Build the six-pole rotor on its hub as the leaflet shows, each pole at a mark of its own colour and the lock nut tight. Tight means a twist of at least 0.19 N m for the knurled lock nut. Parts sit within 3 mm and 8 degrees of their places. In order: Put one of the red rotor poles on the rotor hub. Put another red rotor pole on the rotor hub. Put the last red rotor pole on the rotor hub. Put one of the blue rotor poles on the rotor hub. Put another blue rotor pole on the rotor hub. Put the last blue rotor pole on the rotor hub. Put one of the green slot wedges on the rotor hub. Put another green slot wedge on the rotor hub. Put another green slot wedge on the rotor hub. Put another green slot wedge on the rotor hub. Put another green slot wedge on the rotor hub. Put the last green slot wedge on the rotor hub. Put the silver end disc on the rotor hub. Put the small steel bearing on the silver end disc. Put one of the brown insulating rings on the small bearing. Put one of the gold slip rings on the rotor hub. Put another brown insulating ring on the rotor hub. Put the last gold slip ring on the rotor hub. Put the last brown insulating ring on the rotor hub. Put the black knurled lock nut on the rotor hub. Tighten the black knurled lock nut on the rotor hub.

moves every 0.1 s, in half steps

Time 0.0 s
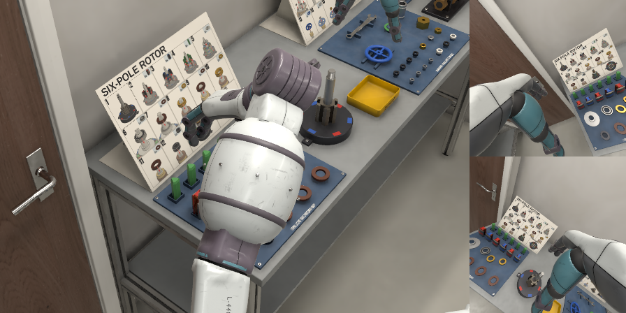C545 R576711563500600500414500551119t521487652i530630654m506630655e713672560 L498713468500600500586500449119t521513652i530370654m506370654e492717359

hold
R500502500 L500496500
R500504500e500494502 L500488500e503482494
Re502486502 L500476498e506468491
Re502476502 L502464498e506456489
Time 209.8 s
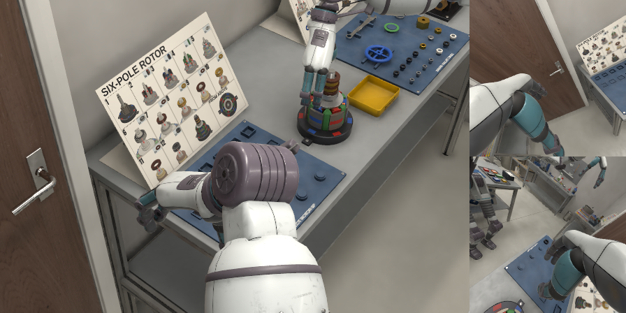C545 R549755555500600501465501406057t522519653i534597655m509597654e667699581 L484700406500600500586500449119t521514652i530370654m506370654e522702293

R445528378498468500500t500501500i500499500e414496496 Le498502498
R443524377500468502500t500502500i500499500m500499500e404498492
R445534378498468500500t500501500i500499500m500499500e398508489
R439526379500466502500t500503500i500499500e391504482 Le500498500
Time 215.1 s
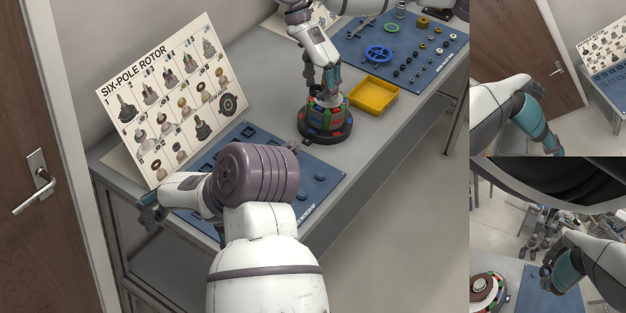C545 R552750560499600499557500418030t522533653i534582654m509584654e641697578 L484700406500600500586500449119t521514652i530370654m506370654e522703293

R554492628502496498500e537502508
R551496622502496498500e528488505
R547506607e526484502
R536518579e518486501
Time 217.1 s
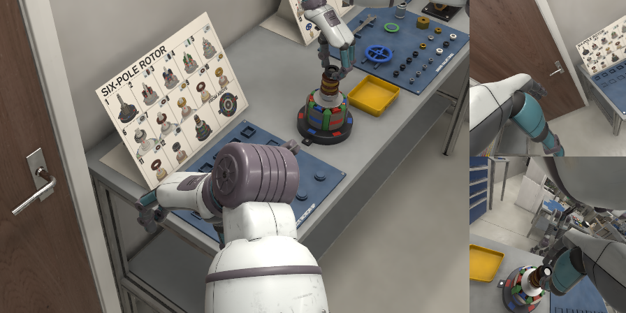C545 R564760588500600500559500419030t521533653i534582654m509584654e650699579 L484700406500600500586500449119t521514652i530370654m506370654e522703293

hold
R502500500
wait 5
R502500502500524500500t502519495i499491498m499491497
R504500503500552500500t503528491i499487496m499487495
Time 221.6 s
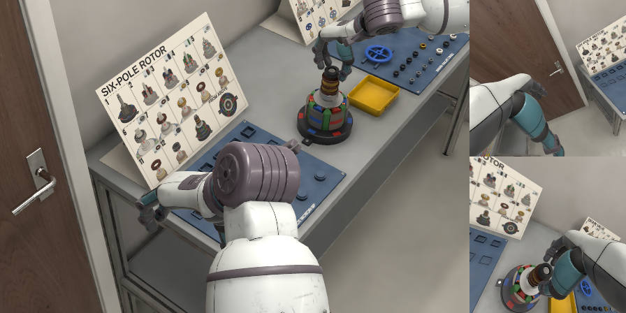C545 R565760588502600501436501577048t521523653i534592654m509592654e696700577 L484700406500600500586500449119t521514652i530370654m506370654e522703294

R500498500497412504500
R502498502497418504500
R500498502497422504500
R500498502497424504500
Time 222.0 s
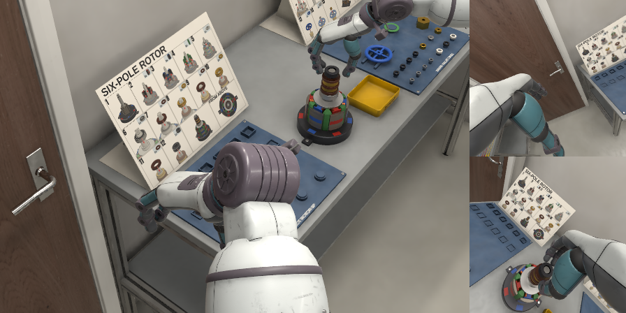C545 R565760588502600501405501530047t522524653i534592654m509592654e703704576 L484700406500600500586500449119t521514652i530370654m506370654e522703293

R500498502497424504500e494498499
R499496504497424504500
R497496504498424502500
R498500502498420502500
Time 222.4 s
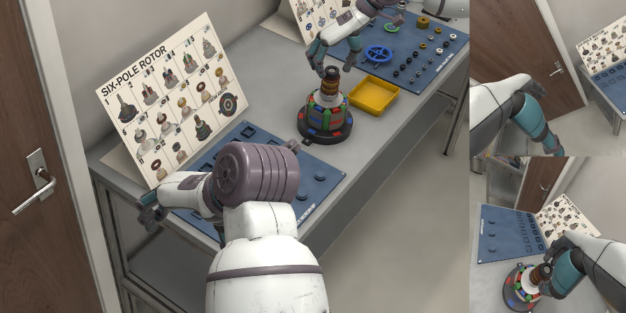C545 R565760588501600501402501479047t522524653i534592654m509592654e700703577 L484700406500600500586500449119t521514652i530370654m506370654e522703293

R496498501500416502500e438490518
R496500501500410500500
R496496501500402500500e402484518
R496498501498392500500
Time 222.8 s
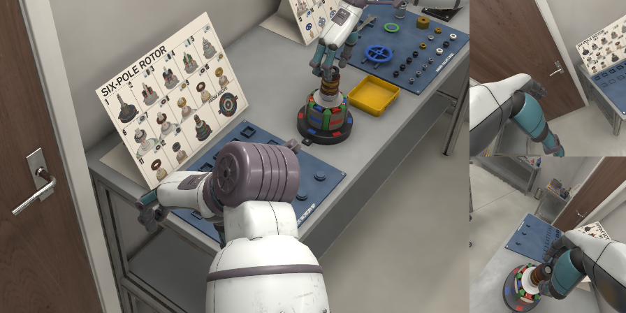C545 R565760588499600501432500427047t522524653i534592654m509592654e687702580 L484700406500600500586500449119t521514652i530370654m506370654e522703293

R496498501498382498500e372488512
R494500499500376498500e363484506
R494500499500372498500e365474498
R494496499500378498500t500501500i500498500m500499500
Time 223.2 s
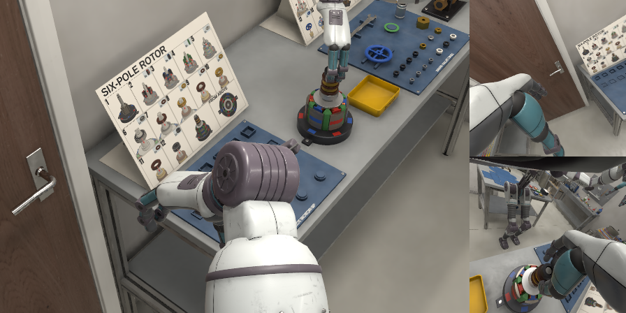C545 R565760589498600500508500400047t522524653i534592654m509592654e663699581 L484700406500600500586500449119t521514652i530370654m506370654e522703293

R496498497501398496500t500505500i500495500m500495500e408486491
R496496497501426496500t500508500i500492500m500492500
R498498500503460496500t500510500i500490500m500490500
Rt500509500i499496500m500496500
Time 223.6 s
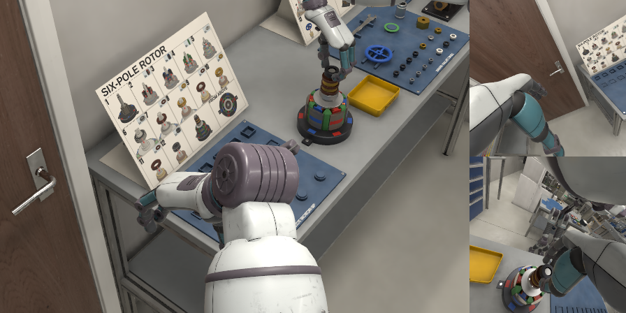C545 R564760588500600499558500419033t522531653i534583654m509585654e650697579 L484700406500600500586500449119t521514652i530370654m506370654e522703293

Rt500497500i499496500m500501500
R500500500500500500500t500504499m500497499
Rt501516496i499492498m500491497
R498500500500514500500t502525493i499488497m500486496
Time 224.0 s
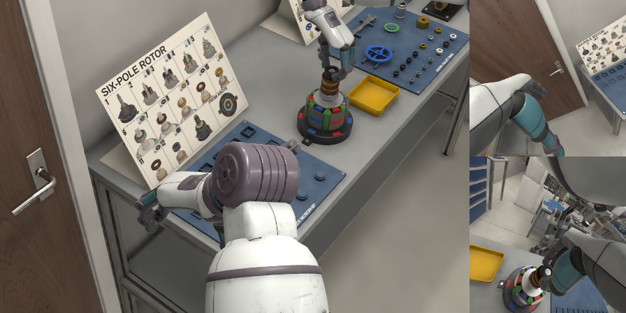C545 R564760588500600500558500419029t522533653i533581654m509584654e650697579 L484700406500600500586500449119t521514652i530370654m506370654e522703293

R498500502500538500500t501520495i499491498m500490497e518498503
R500500502500572500500t501521494i499490497m499488496
R502500502500602502500t502524493i498488496m499486495e586508508
R502500502500620502500t502526492i498486496m499484495
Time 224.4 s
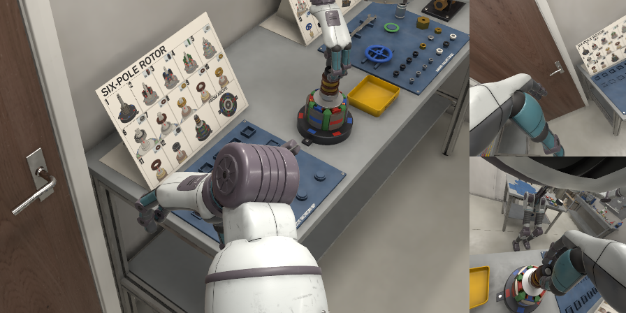C545 R564760588501600501509500400028t522534653i534581654m509584654e658698580 L484700406500600500586500449119t521514652i530370654m506370654e522703294

R502500502500626502500t502528491m500484494e632506501
R502500502499624504500
R502500502499618504500
R502500502499610504500e620516485
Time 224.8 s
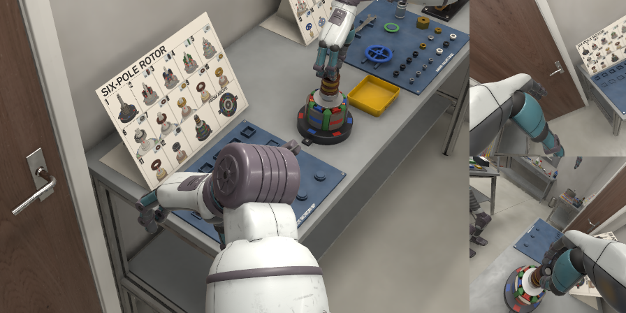C545 R565760588502600500433501426028t522534653i535580655m509584654e682700580 L484700406500600500586500449119t521514652i530370654m506370654e522703293

R501500504501598504500
R501500504501590504500
R501500504501584504500
R501500504502580502500
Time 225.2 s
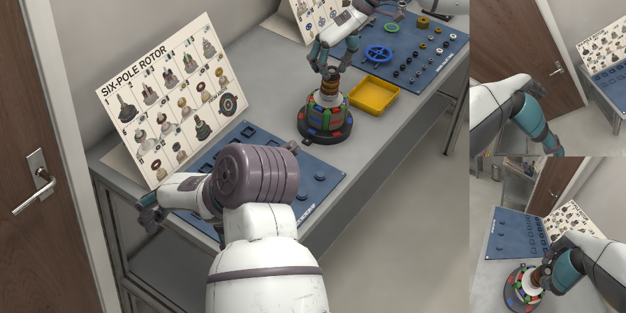C545 R564760587501600500402501478028t522534653i535581655m509584654e698702577 L484700406500600500586500449119t521514652i530370654m506370654e522702293

R501498504502576502500e540502488 Le498500500
R501498504502574502500
R501500504502574502500
R503500505502576500500
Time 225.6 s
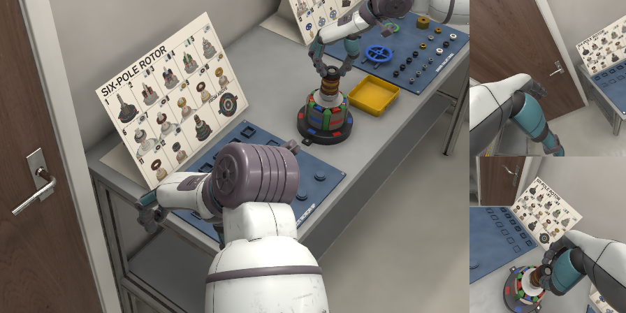C545 R564760587500600499404500529028t522534653i535581655m509584654e704703576 L484700406500600500586500449119t521514652i530370654m506370654e522702293

R501500504502576500500
R501500504502578498500t502527491i497485495
R501500504502584498500
R501500504502590498500
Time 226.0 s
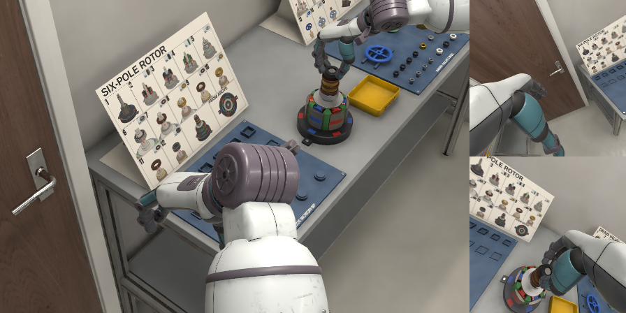C545 R564760587500600499434500575028t523534653i535580655m509583654e699701577 L484700406500600500586500449119t521514652i530370654m506370654e522702293

R502500502502598498500e416470517 Le498500500
R502500502502606498500
R502500502501614496500e376460514
R502500502501618496500e365452506
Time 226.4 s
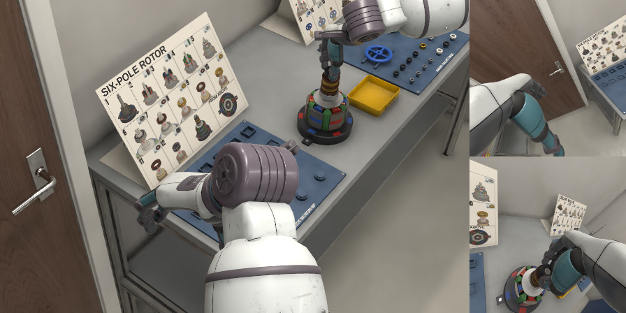C545 R564760588499600499502501600028t523534653i535580654m509583654e681696580 L484700406500600500586500449119t521514652i530370654m506370654e522702293

R502500502501610496500t501516496i498492498m499492497
R502500500501590496500t500502500i500499500m500499500e403480498
R502500500501560496500t500501500i500501500m500501500
R504500501501530496500t500500499i500501500m500501500
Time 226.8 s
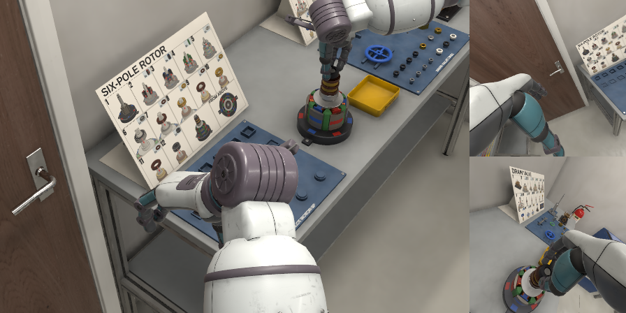C545 R564760588499600500555501584031t523531653i536581655m509584654e662691580 L484700406500600500586500449119t521514652i530370654m506370654e522703293

R504500499500498498500i500501500m500501500
R502500498500466498500t500501500i500501500m500502500
R502500500500434500500t500498500i500505500m500505500e561500500
R502500500500404500500t499493500i499511499m500508500
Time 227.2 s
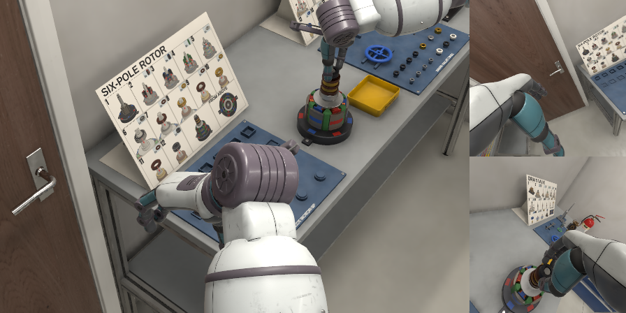C545 R564760588501600500529500596037t523529653i536585655m509588654e666691580 L484701406500600500586500449119t521514652i530370654m506370654e522703293

R504500501500384502500t498492500i498509500m500506500e628528497
R504496499500378502500t498495500
R504498501499382504500t499499500i499500500e626538484
R502502500499394504500
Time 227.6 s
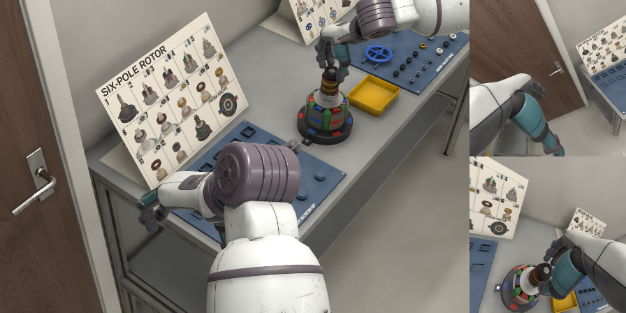C545 R565760588502600500452501588049t522523653i534592654m509592654e689696579 L484700406500600500586500449119t521514652i530370654m506370654e522703293

R500498500499402506500t500501500
R500498502499410504500
R500498502499416504500
R500498502497422504500
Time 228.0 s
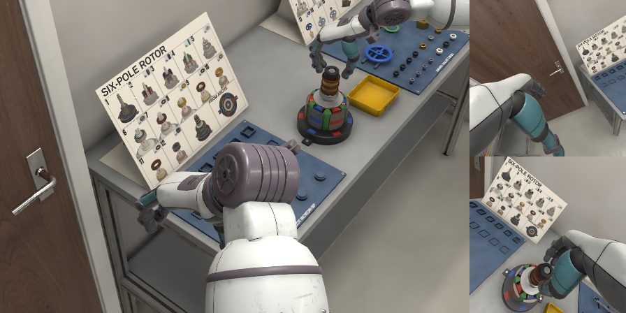C545 R565760588502600501411501545048t522524653i534592654m509592654e702702576 L484700406500600500586500449119t521514652i530370654m506370654e522703293

R500498502497424504500e519506493
R500498502499424504500
R500498502499424504500
R500500502498424502500
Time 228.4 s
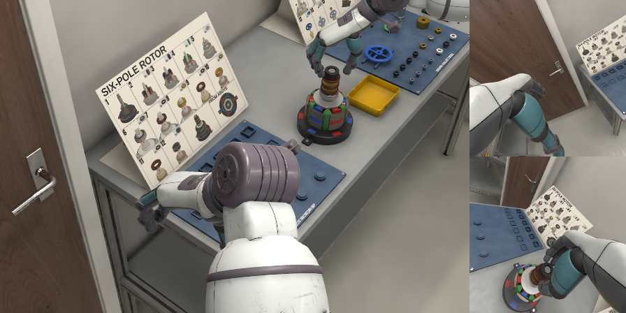C545 R565760588501600501400501495048t522524653i534592654m509592654e703703576 L484700406500600500586500449119t521514652i530370654m506370654e522703293

R497498504498422502500e462492510
R496500501498420502500
R496498501500416502500
R498502502500408500500e418488517 Le498500500
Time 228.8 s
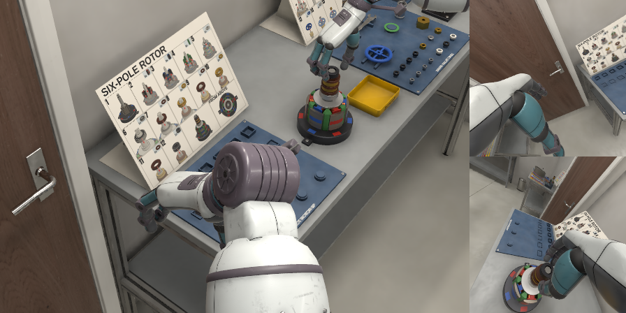C545 R565760588500600501418500443048t522524653i534592654m509592654e694702578 L484700406500600500586500449119t521514652i530370654m506370654e522702293

R497498504500398500500
R495498503500390500500e384484515
R494500501500382498500
R494500499500376498500e359484505
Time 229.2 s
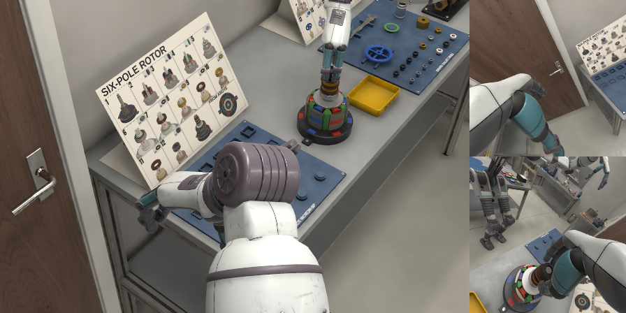C545 R565760589498600500480500402048t522524653i534592654m509592654e674700581 L484700406500600500586500449119t521514652i530370654m506370654e522703293

R494498499500372498500
R496500499501380496500t500502500i500498500m500497500e386482491
R496502497503404496500t500506500i500495500m500494500
R498498500503434496500t500509500i500492500m500491500
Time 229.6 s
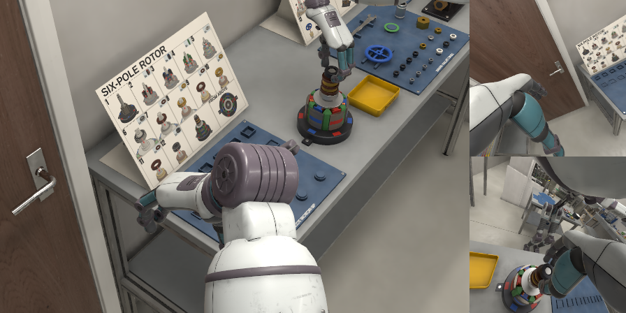C545 R564760588499600499551500414040t522527653i534588654m509588654e653697580 L484701406500600500586500449119t521514652i530370654m506370654e522703293

R500498500502466498500t500511500i500490500m500490500
Rt500509500i500496500m500495500
R500500502500498498500t500498500i500501500m500499499
Rt500508498i499497499m500495498
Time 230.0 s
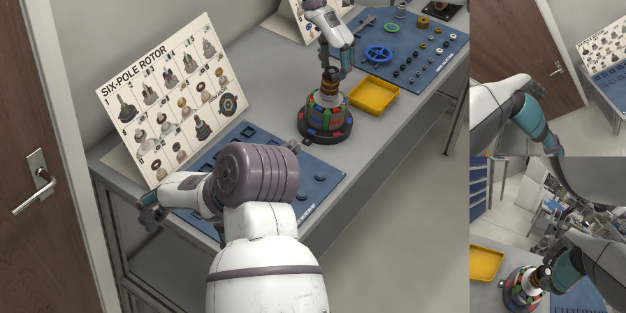C545 R564760588500600499559500419033t522531653i534584654m509585655e649697579 L484700406500600500586500449119t521514652i530370654m506370654e522703293

Rt501519495i499491498m499489496
Rt503529491i498486496m499484494
R500500500502520500500
R500500500502544500500t502524493i498488497m500485495e530498503
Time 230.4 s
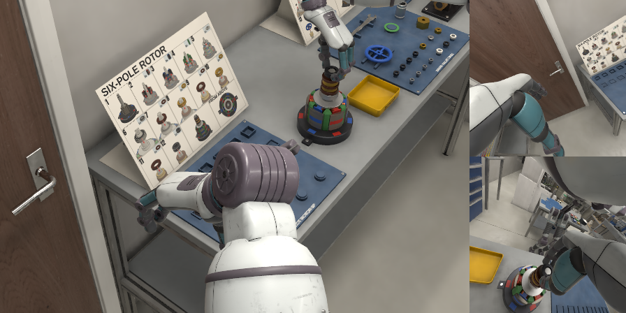C545 R564760588500600500552500415028t522534653i534582654m509584654e650697579 L484700406500600500586500449119t521514652i530370654m506370654e522703293

R502500500500578502500t501521494i499489498m500487496
R502500502500606502500t502524493i499488497m500485495e588508508
R502502502500624502500t502527491i498486496m499484494
R502502502500628502500t503528491m499483494e632510501
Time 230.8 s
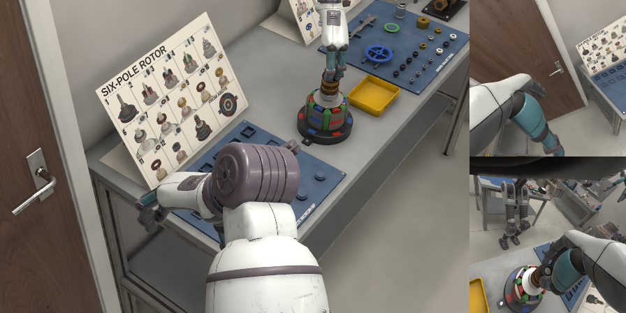C545 R564760588501600501483501401028t522534653i534581654m509584655e665699581 L484700406500600500586500449119t521514652i530370654m506370654e522703293

R502502502499622504500
R502502502499616504500t502528491e628512488
R502500502499606504500
R502500502501596504500
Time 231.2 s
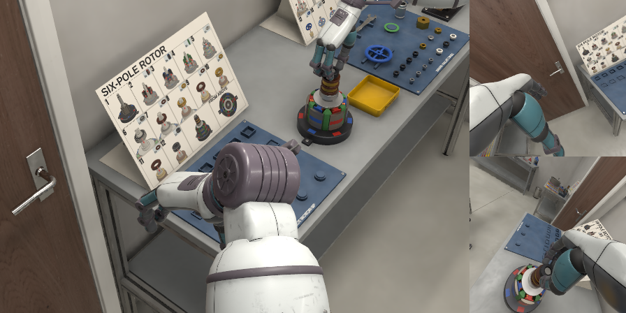C545 R564760588501600500419501441028t522534653i534581654m509583655e688701579 L484700406500600500586500449119t521514652i530370654m506370654e522702293

R502502502501590504500
R502502502501584504500e566506482 Le498500500
R501502504502580502500
R499500504502576502500
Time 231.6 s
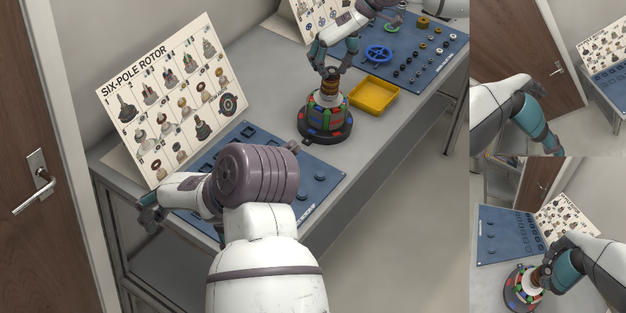C545 R564760587501600500400501494028t523534653i534581654m509583655e701702576 L484700406500600500586500449119t521514652i530370654m506370654e522702293

R501502504502574502500
R501502504502574502500
R501502504502574500500
R501502504502576500500
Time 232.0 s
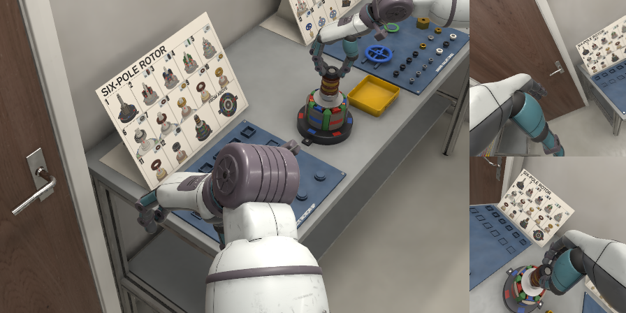C545 R564760587500600500410500543028t523534653i534581654m509583655e704703576 L484700406500600500586500449119t521514652i530370654m506370654e522702293

R501502504502580498500
R502502502500588498500
R502502502500594498500
R502502502502602498500e408470517
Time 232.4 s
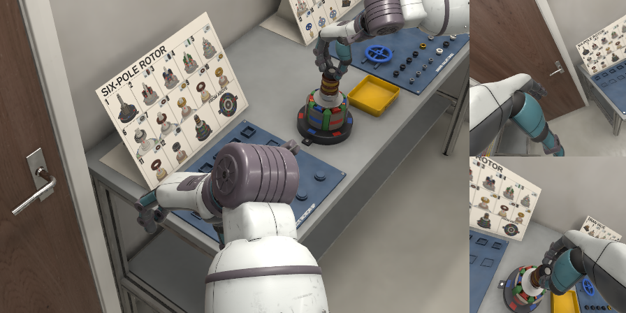C545 R564760587499600499451501587028t523534653i534581654m509582655e695701578 L484700406500600500586500449119t521514652i530370654m506370654e522702293

R502502502502610498500
R502502502501616496500e372454512
R502502502501618496500t499526492i498487496m500487495e369452505
R502502502501604496500t499512497i499494498m500494498
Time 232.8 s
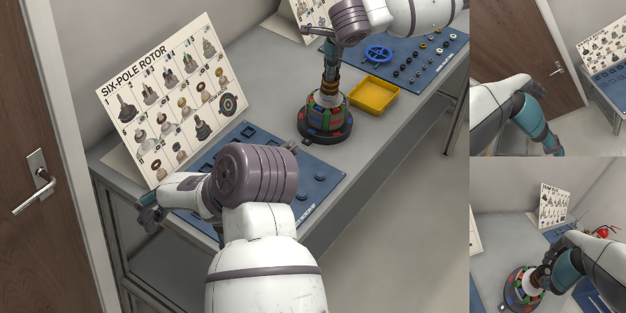C545 R564760588499600500528501596028t523533653i535581654m509582655e673693580 L484701406500600500586500449119t521514652i530370654m506370654e522703293

R502502502501582496500t500501500i500501500m500501500
R504502501501550496500t501500500
R504502501501522496500t501500500i500502500m500501500
R502502500500488498500m500501500
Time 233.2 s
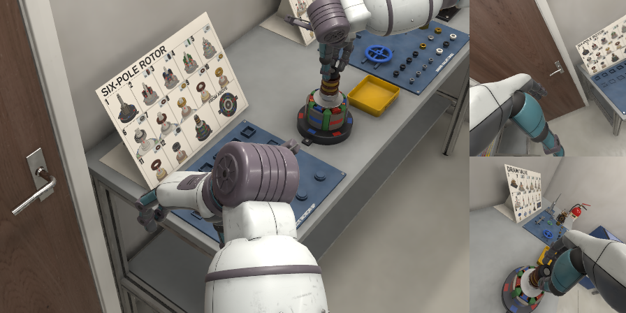C545 R564760588500600500556500583033t524530654i535583654m509583655e661692580 L484700406500600500586500449119t521514652i530370654m506370654e522703294

R502502500498458500500t500500499i500502500m500502500e536496500
R502502500498424500500t499497499i500505500m500505500
R502500498500394500500t498493499i499508500m500508500e608516499
R504502499500380502500t497493500 Le500498498
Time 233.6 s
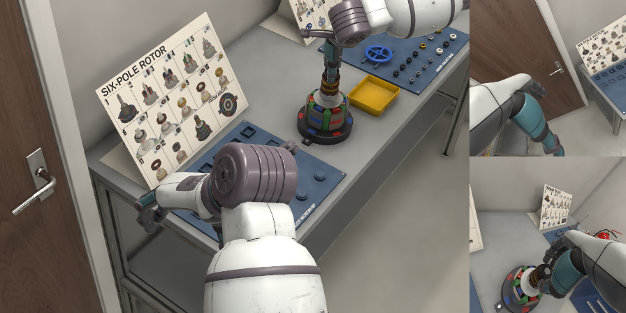C545 R564761588502600500504500600045t523525653i534589654m509590655e673693580 L484700406500600500586500449119t521514652i530370654m506370654e522703293

R504498499499378504500t498497500e634536487
R504504499500386502500
R498492500499396504500t500501500
R500500500497404504500
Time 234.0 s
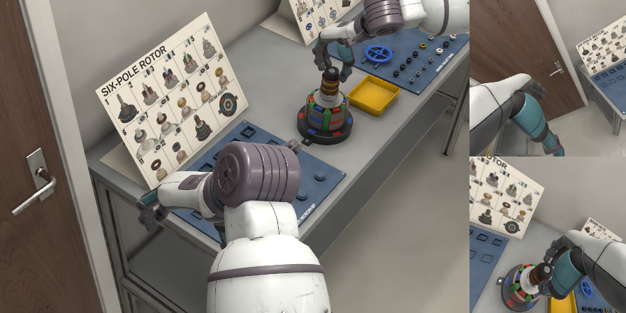C545 R565761588503600500435501576048t521523653i534591654m509592655e695699578 L484700406500600500586500449119t521514652i530370654m506370654e523702293

R500498502497410506500
R500498502499418506500
R500498502499422506500
R500496500499424504500
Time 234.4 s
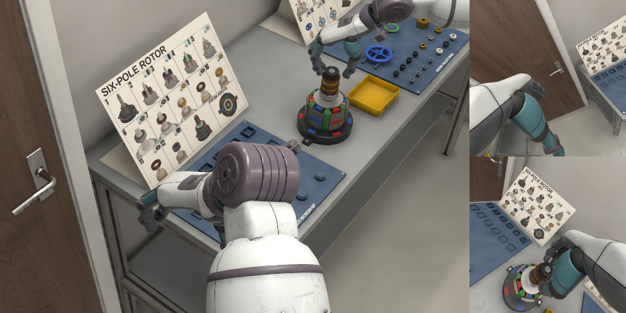C545 R565761588501600501405501530048t522524653i534591654m509592655e703704576 L484700406500600500586500449119t521514652i530370654m506370654e523702293

R498496502497424504500
R498498502497424504500
R497498504498424502500
R497498504500420502500
